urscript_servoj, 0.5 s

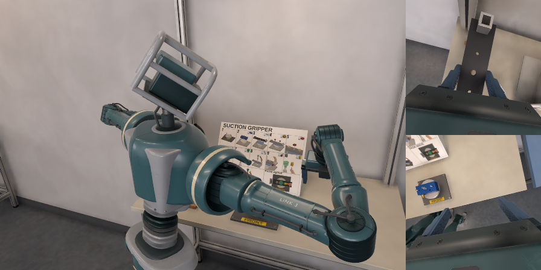R joints 82 82 -64 127 -87 84 18, 399 -300 1103, 34 18 -92, 47 -88 1, 110. L joints 77 95 -99 112 -122 54 62, 393 516 919, 38 23 -90, 52 -85 1, 56. Torso joints 439. Base. Camera -382 -762 1644, 53 75 -39, 80 -59 -6
servoj([1.4316, 1.4226, -1.1169, 2.2166, -1.5224, 1.4583, 0.3147]) # right
rq_move(0) # right
servoj([1.3416, 1.6594, -1.7203, 1.9602, -2.1249, 0.9477, 1.0758]) # left
rq_move(126) # left
set_torso([0.439])
set_base([0.000, 0.000, 0.0000])

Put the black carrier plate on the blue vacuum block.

servoj([1.4308, 1.4232, -1.1173, 2.2162, -1.5228, 1.4568, 0.3139]) # right
servoj([1.5758, 1.7258, -1.5684, 2.1931, -1.8810, 1.3178, 1.0015]) # left
rq_move(149) # left
